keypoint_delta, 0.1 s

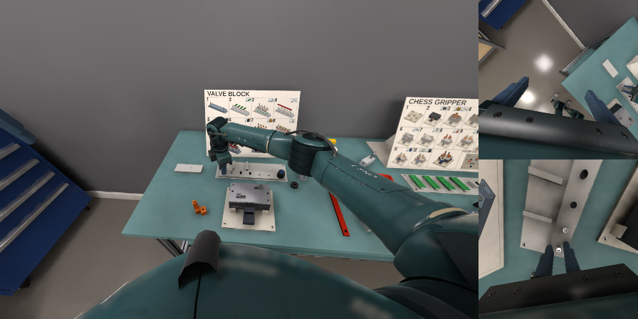R -71 511 451, 0 100 0, 43 0 -90, 20. L -460 185 217, -13 97 22, 87 0 50, 110. Base. Head -10 45. Camera 1395, 0 71 71, 100 0 0

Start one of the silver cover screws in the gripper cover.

R499501500500500500500500500 L500500500
